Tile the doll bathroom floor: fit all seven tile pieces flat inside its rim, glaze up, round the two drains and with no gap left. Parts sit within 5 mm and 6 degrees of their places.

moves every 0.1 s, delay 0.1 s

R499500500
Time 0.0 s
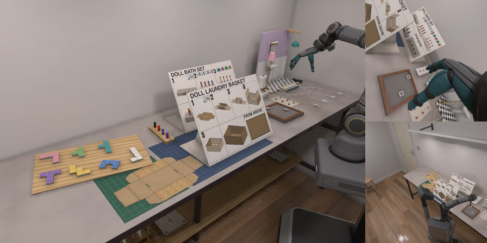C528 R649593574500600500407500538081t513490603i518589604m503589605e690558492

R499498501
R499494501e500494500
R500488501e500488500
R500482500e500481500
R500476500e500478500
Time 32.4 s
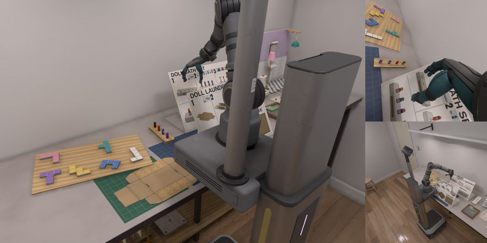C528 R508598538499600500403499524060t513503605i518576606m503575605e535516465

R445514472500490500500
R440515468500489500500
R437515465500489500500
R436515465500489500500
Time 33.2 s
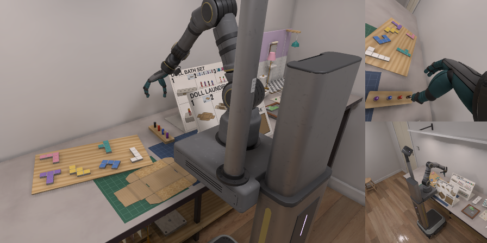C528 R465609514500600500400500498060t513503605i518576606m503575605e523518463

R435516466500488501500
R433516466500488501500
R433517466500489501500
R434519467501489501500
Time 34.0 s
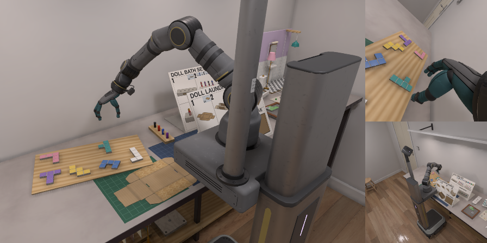C528 R420627490501600500405501470060t513503605i518576606m503575605e497540464

R494558497
R500545500
R502527502500499501500
R502516502
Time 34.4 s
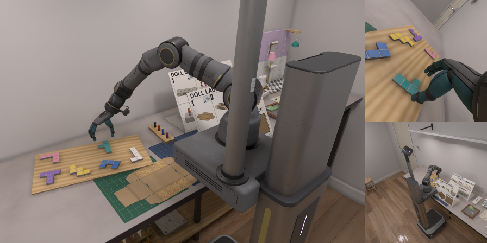C528 R417647488500600500408500462060t513503605i518576606m503575605e492553468

R501507502
R501503502
hold
hold
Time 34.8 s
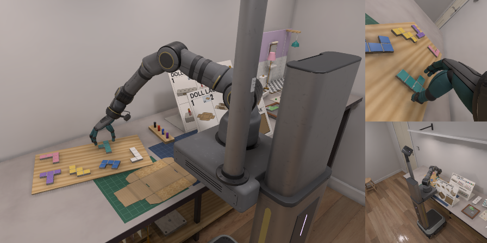C528 R417650488500600500408500461060t513503605i518576606m503575605e492554469

hold
hold
hold
R501499500
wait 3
R498501500500499500500
R496503500
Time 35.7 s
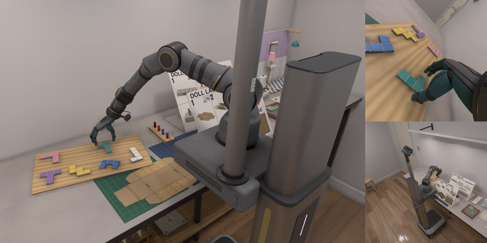C528 R417650488500600500408500461060t513503605i518576606m503575605e492554469

R496508500500499500500
R498511500
R500512500
R500508501
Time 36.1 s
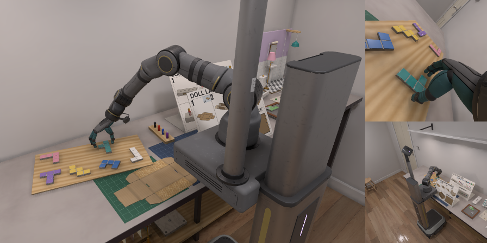C528 R416653488500600500408500460060t513503605i518576606m503575605e491558470

hold
hold
R501500500
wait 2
R501499500t500502500i500498500m500497500
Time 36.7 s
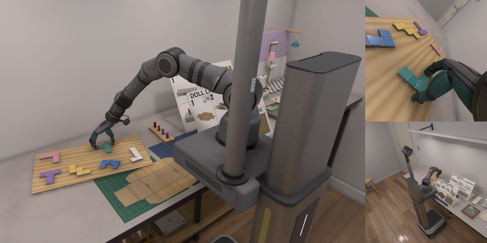C528 R416655488500600500408500460060t513503605i518576606m503576605e491559470

R500498500t500505500i500496500m500495500
hold
Rt500504500i500496500m500495500
R501499501t500504500i500496500m500495500
Rt499504500i500496500m500495500
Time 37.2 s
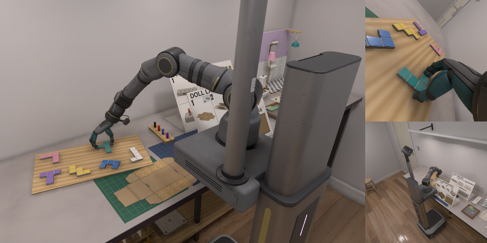C528 R416654488500600500408500460050t513508605i518571606m503570605e491559470

Rt499504500i500495500m500495500
Rt500499500i500495500m500499500
Rt500499500i500495500
Rt500502500i500499500m500499500
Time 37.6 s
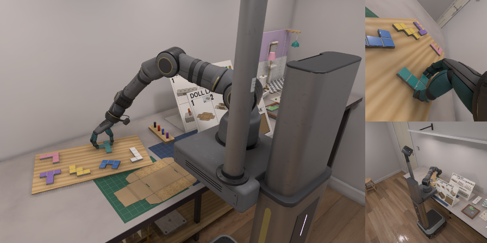C528 R416654488500600500408500460045t513509605i518566606m503567606e491559470

Rt500508499i500497499m500497499
Rt501513499i500495499m500496499
R500496500t501514499i500493499m500495499
R501491501i499492499m500494499
R501481501
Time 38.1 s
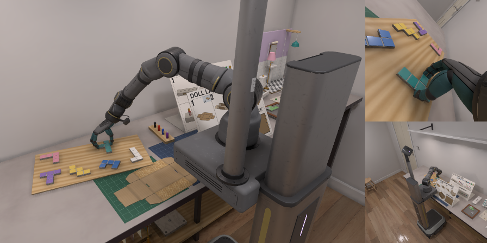C528 R416654488500600500408500460043t513511605i518566605m503566605e491558470

R502472501500502500500t500513498
R501458500500507500500i500492499
R502448500500512500500e511460482
R503437502500515500500e514455477
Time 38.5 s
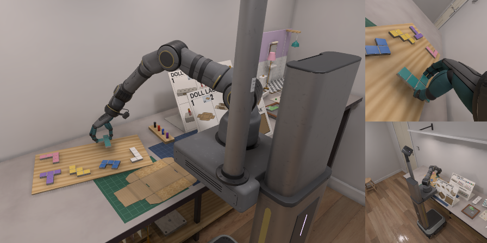C528 R416642488500600500406500465042t513511605i517565605m503566605e494547466

R507432504500516500500e518455475
R519434512500517500500e525455478
R533442521500518500500
R547456530500518500500
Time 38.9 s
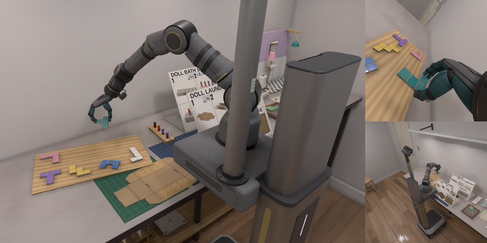C528 R420619491499600501401499485042t513511604i518565605m503566605e503531459

R555468535500518500500
R560477538499518499500
R562481540499518499500
R562483541499518499500
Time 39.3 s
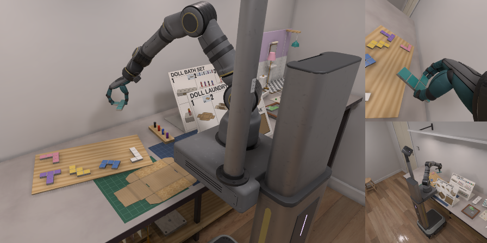C528 R439607503499600500400499508042t513511604i518565605m503566605e516520457

R561484541500518499500
R561483540500518499500
R562481539500518499500
R563481539500518499500
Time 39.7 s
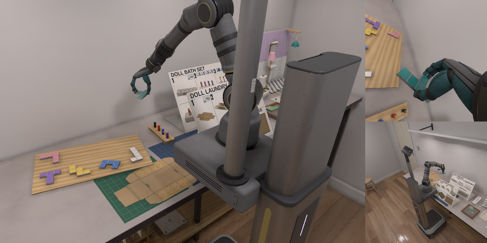C528 R461601518499600500405499531042t513511604i518565605m503566605e526515456

R563483539500518499500
R562484540500518500500
R561484541500518500500e509498501
R561483541500518500500
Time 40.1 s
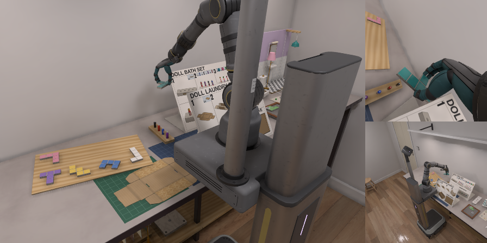C528 R484595532499600500414499551042t513511604i518565605m503566605e533513456

R561483540500518499500
R563483541500518499500
R563483541500518499500
R562482540500518500500
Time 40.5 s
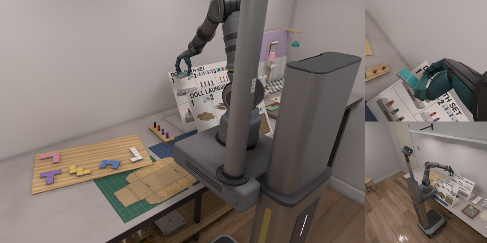C528 R506588547500600500428500569042t513511604i518565605m503566605e534514459

R559482537500518500500
R553484533500517500500
R544488528500514499500
R527493518501509499500
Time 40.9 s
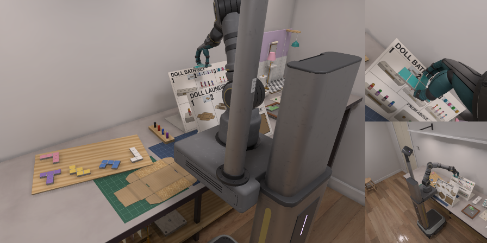C528 R527582560499600500445500583042t513511604i518565605m503566605e534517466

R512497508
hold
hold
hold
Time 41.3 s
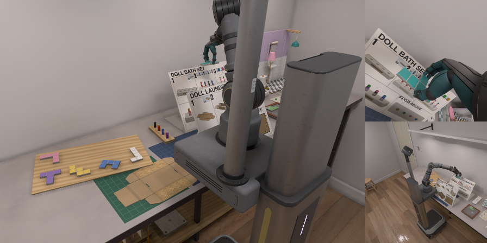C528 R532581563500600501450499586042t513511604i518565605m503566605e534517467

hold
hold
R499500500
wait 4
B497496500
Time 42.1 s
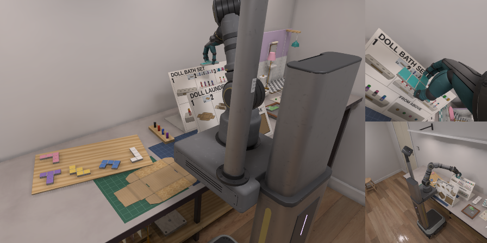C528 R531581563500600501450499586042t513511604i518565605m503566605e534517467

B492487500
B487478500
B482469500
B478462500
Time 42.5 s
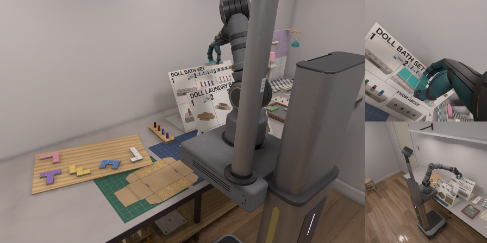C528 R541581565500600501450500586042t513511604i518565605m503566605e544517469

B473455501
B470450501
B468445500
R501500501 B466443500
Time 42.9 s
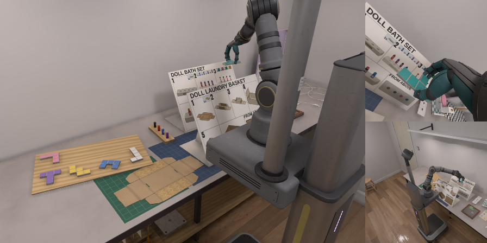C528 R565581568500600501450499586042t513511604i518565605m503566605e568517472

B465442501
B466442501
B467443500
B469447500
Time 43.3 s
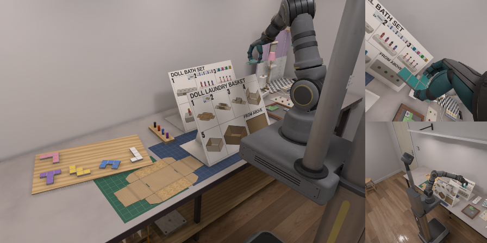C528 R594581573500600501449499586042t513511604i518565605m503566605e597517477

B471452500
B475458500
B479465500
B484473501
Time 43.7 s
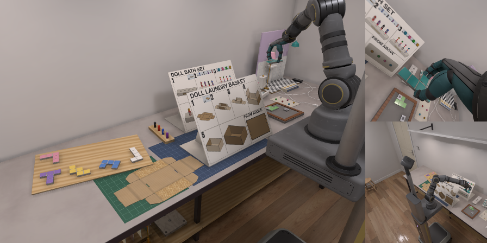C528 R616581576500600501449499586042t513511604i518565605m503566605e618517480

B490482501
B495492500
hold
hold
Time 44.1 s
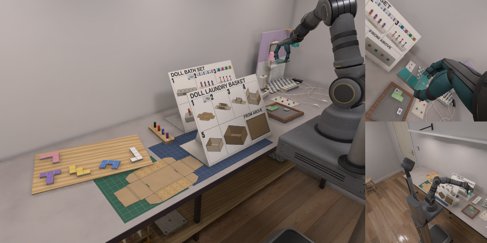C528 R621581577500600501449499586042t513511604i518565605m503566605e624517481

hold
hold
hold
hold
R501507500500505500500
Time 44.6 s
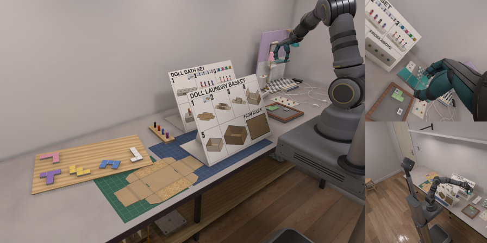C528 R621581577500600501449499586042t513511604i518565605m503566605e624517481

R502515500500511500500
R502525501500517500500
R503532501500522500500
R503538501500526499500
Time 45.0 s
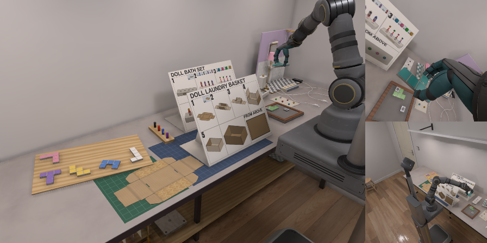C528 R621589577500600501466499594042t513511604i518565605m503566605e622517480

R504542500500529499500
R503544500500531499500
R503545501500532500500
R503545501500532500500
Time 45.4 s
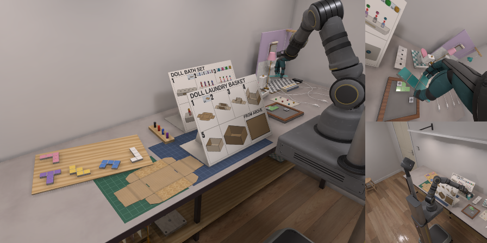C528 R623605577501600500504500600042t513511604i518565605m503566605e612522483

R503544502501531499500
R503543502501531499500e446551510
R503543502501531499500
R503544501501531499500
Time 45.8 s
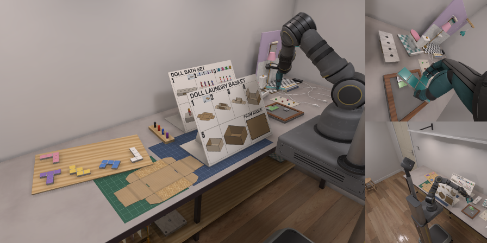C528 R624621577501600500542500591042t513511604i518565605m503566605e593539486

R503545500501532499500
R503545499500532499500
R503544499500530500500
R502540499501521500500
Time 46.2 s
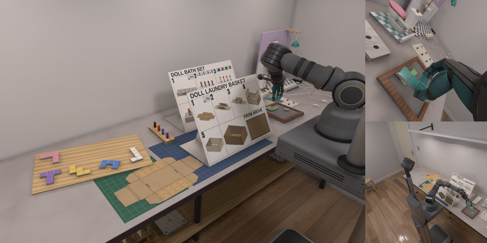C528 R624637577502600499573499568042t513511604i518565605m503566605e583563489

R501535500
R500524500
R500515500500500500500
R500507500
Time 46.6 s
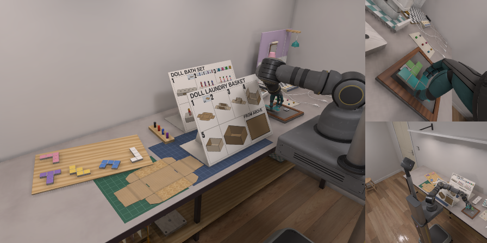C528 R624648577502600500579499561042t513511604i518565605m503566605e583571490

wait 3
R501500500
hold
R500501501
R500503501499501501500
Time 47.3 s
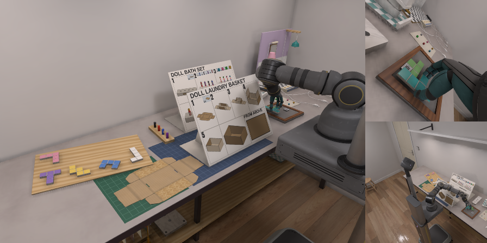C528 R625649577502600500579499561042t513511604i518565605m503566605e583572490

R500505502
R500506502499501501500
R499506502
hold
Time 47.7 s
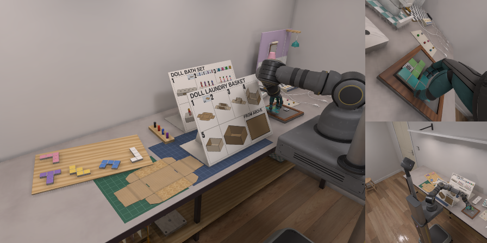C528 R624650578501600499580500560042t513511604i518565605m503566605e584573492

Rt499508499i500495499m500496499
R500500501t500502500i500499500m500499500
Rt500499500i500501500m500501500
Rt501499500i500502500m500502500
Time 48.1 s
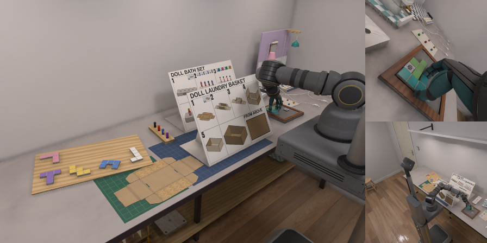C528 R624651578501600499580500560044t512510604i518566605m503566605e584574492

Rt500498500i500502500m500502500
Rt500498500i500503500m500503500
Rt500496500i500506500m500506500
Rt500497500
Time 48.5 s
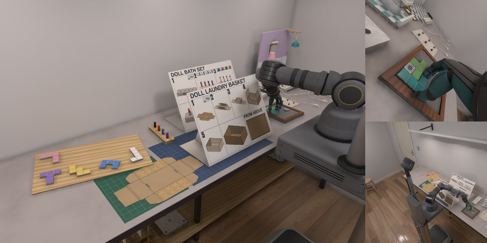C528 R624651578501600499580500560049t512508604i518569605m503569605e584574492

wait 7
R501500500
hold
hold
hold
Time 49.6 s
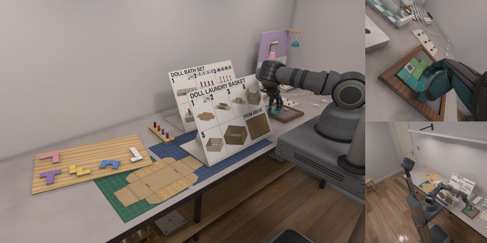C528 R624651578501600499580500560055t512505604i518573605m503573605e584574492

R500495500
R500490500t500504500i500497500m500497500
R500481500t500506500i500495500m500495500
R500472500i500495500e497488495
R501459501t500505500i500495500m500495500
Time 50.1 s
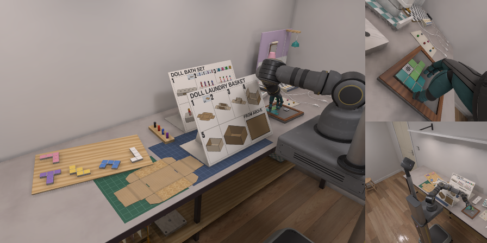C528 R624647578501600499580500560049t512509604i518570605m503570605e583570491

R500448501500501500500t500504500i500495500m500495500
R499438497t500504500m500495500
R497432492500502500500i500498500m500499500
R491433481t501507499i500495499m500498499e493469473
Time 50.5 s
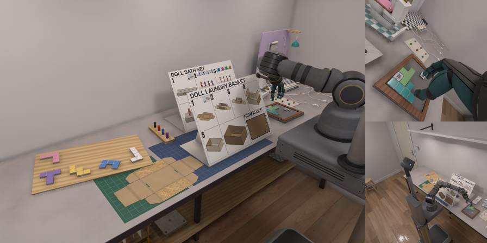C528 R624627577501600499580500560038t513514604i518565605m503564605e582560487

R485437470500502500500t500501500i500499500m500499500e490473462
R478445457t500504500i500497500m500497500e487477451
R474452449500502500500t500498500i500502500m500500501e488481443
R471459444i500501500e490486438
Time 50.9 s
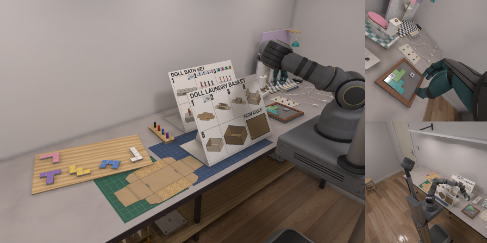C528 R618605566500600500581500558033t513517604i518562605m503563605e578550470

R470463441m500501500e493492437
R470463441499502500500
R471462442
R474465447499502500500
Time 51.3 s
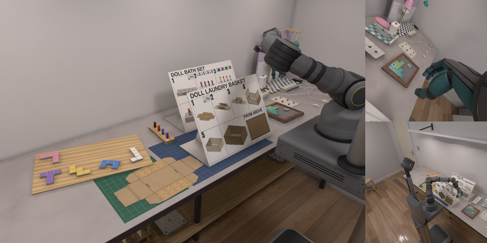C528 R608591544500600501582500557036t513515604i518563605m503564605e577548447

R477471455
R485482472
hold
hold
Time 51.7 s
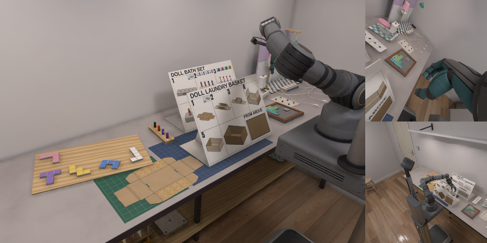C528 R601582529500600500583500556036t513515604i518563605m503564605e580548435

hold
hold
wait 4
R500500502
hold
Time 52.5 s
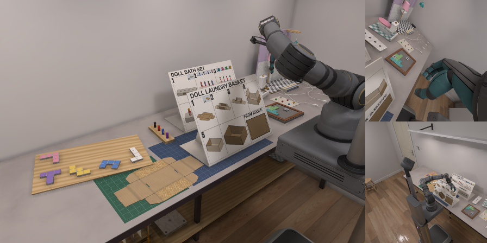C528 R600582529500600500583500556036t513515604i518563605m503564605e579548436

hold
hold
hold
B500504500
B501511500
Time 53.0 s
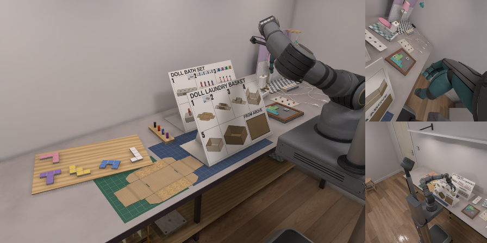C528 R600582530500600500583500556036t513515604i518563605m503564605e579548436

B502520500
B503528500
B504535500
B504541500
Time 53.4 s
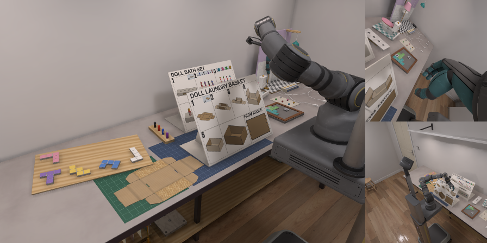C528 R592582524500600500583500556036t513515604i518563605m503564605e570548429

B505548500
B506554499
B506559499
B506564500
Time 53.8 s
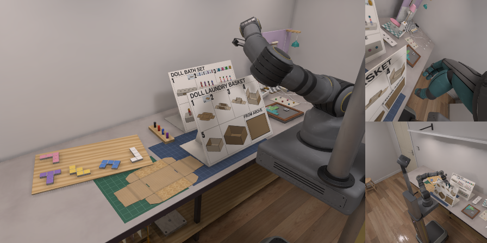C528 R574582513500600500583500555036t513515604i518563605m503564605e550548417

B507567500
B507569500
B507570500
B507571500
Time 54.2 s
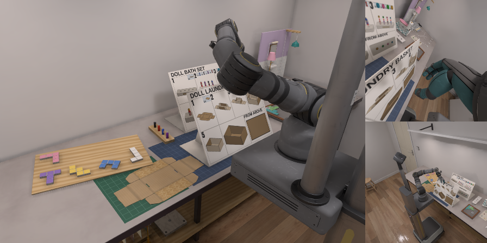C528 R550582496500600500583500555036t513515604i518563605m503564605e526548400

B508571499
B508569499
B507567500
B506564500
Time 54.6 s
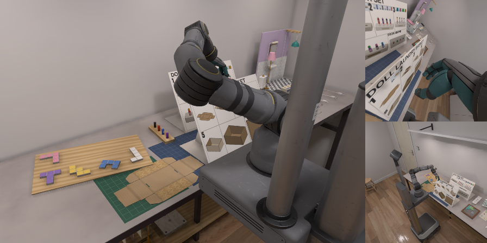C528 R524582480500600500583500555036t513515604i518563605m503564605e500548384

B506559500
B506554500
B505548500
B504542499
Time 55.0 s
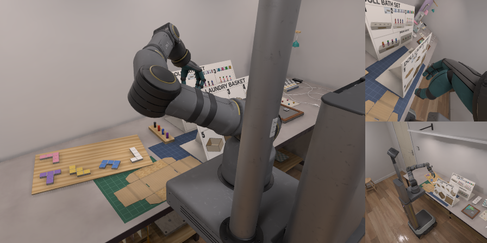C528 R503582466500600500583500555036t513515604i518563605m503564605e480548371

B503535499
B503528500
B502520500
B501512500
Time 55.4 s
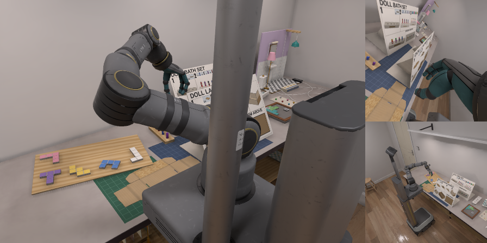C528 R491582458500600500583500555036t513515604i518563605m503564605e470548364

hold
hold
hold
hold
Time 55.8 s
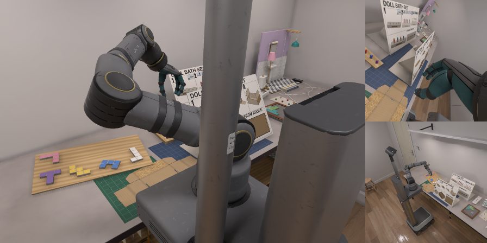C528 R490582457500600500583500555036t513515604i518563605m503564605e469548363

R492506503
R484513507
R473521512500501500500
R465527516
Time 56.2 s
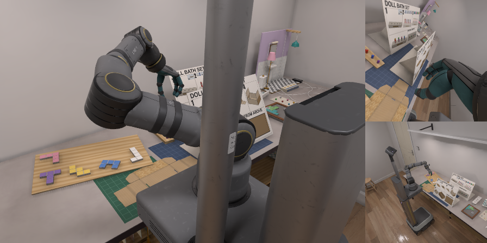C528 R486585458500600500583500555036t513515604i518563605m503564605e467550365

R458533520
R453538523500501501500
R452542523
R454545522500501501500
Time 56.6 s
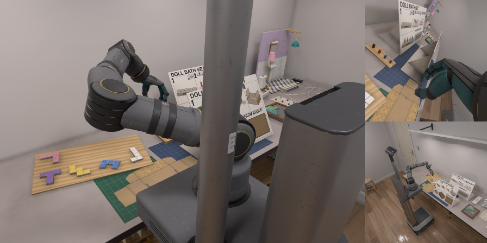C528 R470597465501600500584500554036t513515604i518563605m503564605e463557373

R459550519e492530526
R465555516501501501500
R474561512
R483566508501501501500
